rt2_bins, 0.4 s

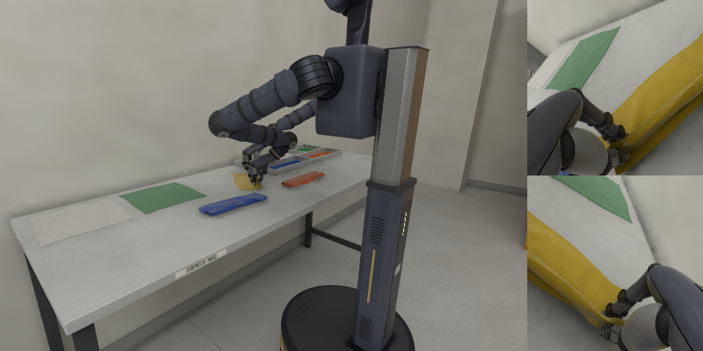R 562 3 829, 6 12 -99, 45 88 14, 0, tips 15 36 125, 23 49 125, 8 50 126, -10 43 56, -22 42 51. L 398 117 828, 10 10 -99, -67 -73 -14, 0, tips 14 -36 125, 24 -51 126, 9 -51 127, -10 -43 56, -22 -41 51. Base. Camera -443 955 1211, 66 -69 -29, -72 -69 0

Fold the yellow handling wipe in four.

0 127 127 128 135 124 128 254 128 128 128 128 128 128 128 128 128 128 128 128 128 128 128 126 126 129 139 119 128 254 128 128 128 128 128 128 128 128 128 128 128 128 128 128 128 128 128 128
